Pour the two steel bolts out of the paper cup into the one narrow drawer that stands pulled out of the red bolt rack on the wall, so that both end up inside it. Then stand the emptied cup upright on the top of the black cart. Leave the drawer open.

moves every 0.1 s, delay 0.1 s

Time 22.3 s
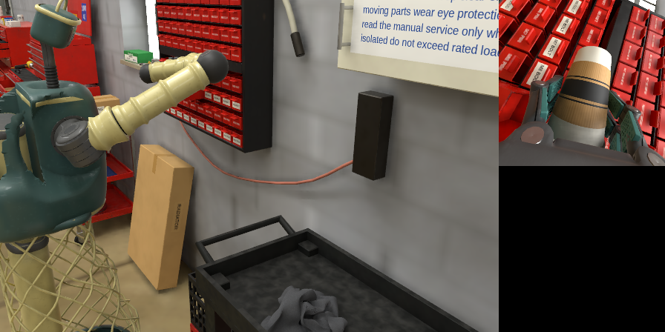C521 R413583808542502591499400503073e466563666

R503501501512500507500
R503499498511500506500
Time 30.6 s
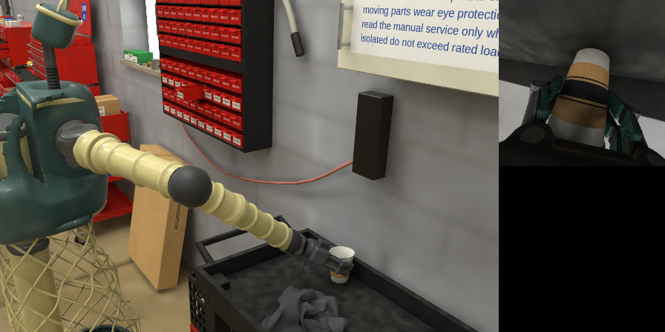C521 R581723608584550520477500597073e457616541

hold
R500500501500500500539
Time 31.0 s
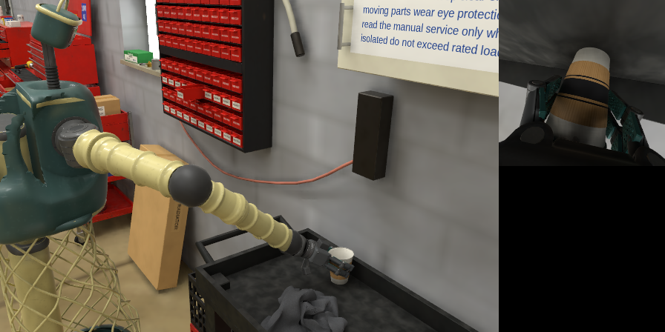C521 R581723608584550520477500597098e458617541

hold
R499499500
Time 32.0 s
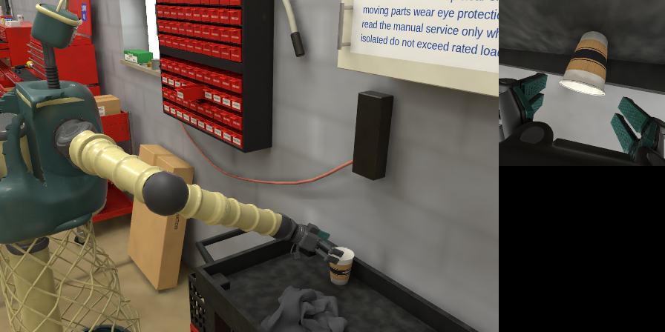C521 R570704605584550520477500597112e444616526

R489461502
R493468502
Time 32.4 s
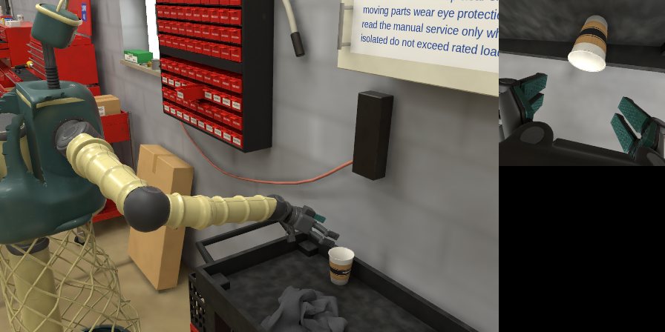C521 R566688605584550520477500597112e432623517

R497491502
hold
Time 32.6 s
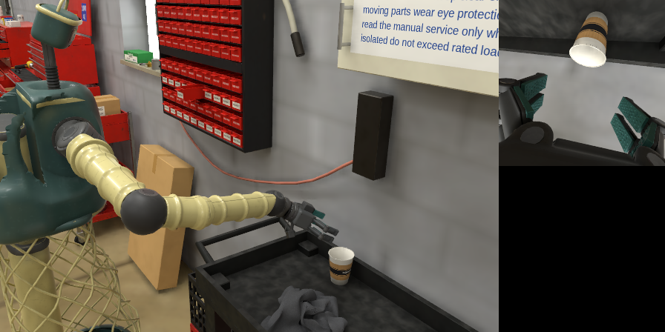C521 R565686605584550520477500597112e431623516

hold
hold
R499500501
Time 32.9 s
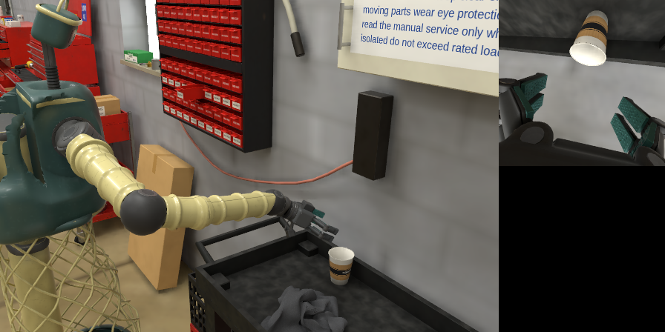C521 R565685605584550520477500597112e431624516

hold
R499502501
hold
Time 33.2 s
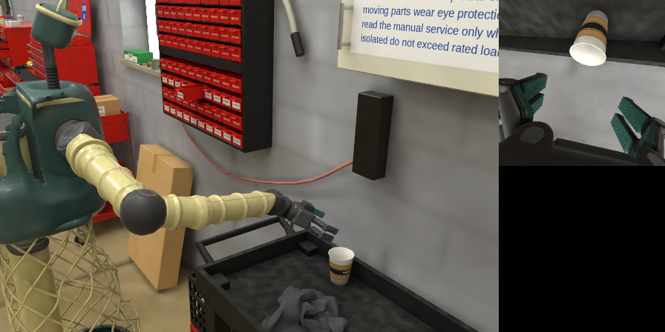C521 R565685606584550520477500597112e431624516

hold
hold
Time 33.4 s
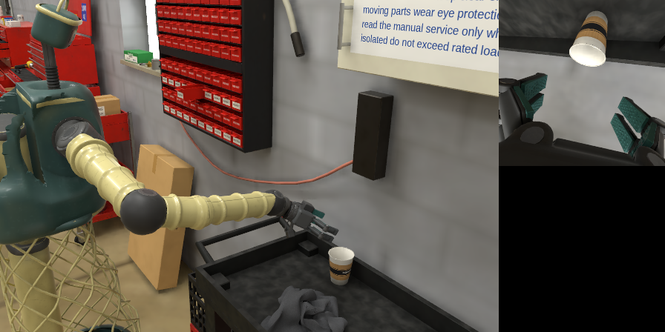C521 R565686606584550520477500597112e431624516

hold
hold
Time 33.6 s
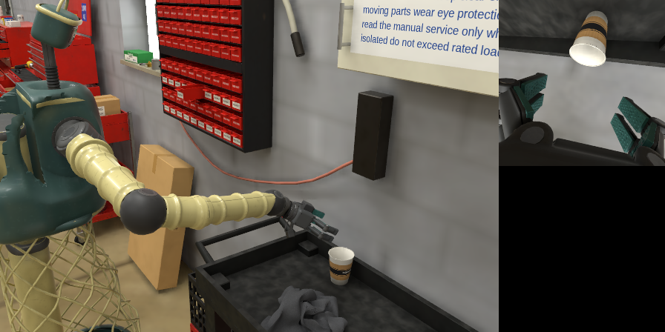C521 R565686606584550520477500597112e431624516

hold
hold
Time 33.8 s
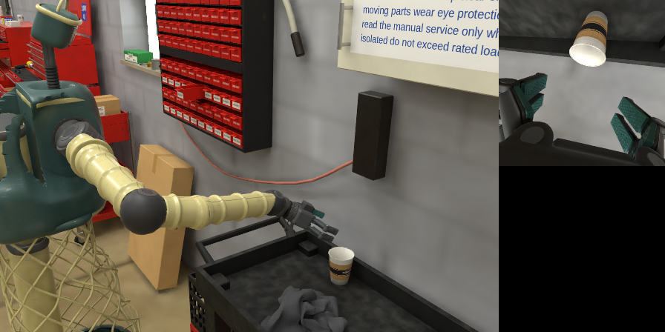C521 R565686606584550520477500597112e431624516

hold
hold
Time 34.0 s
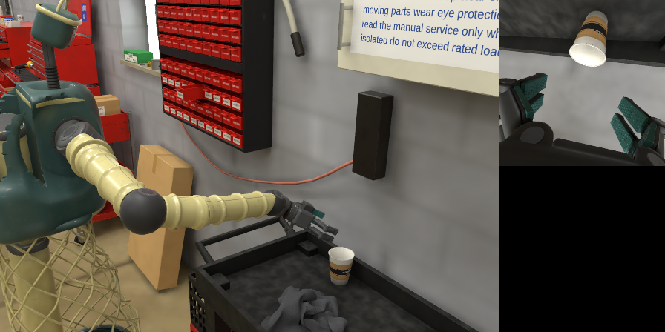C521 R565686606584550520477500597112e431624516

done
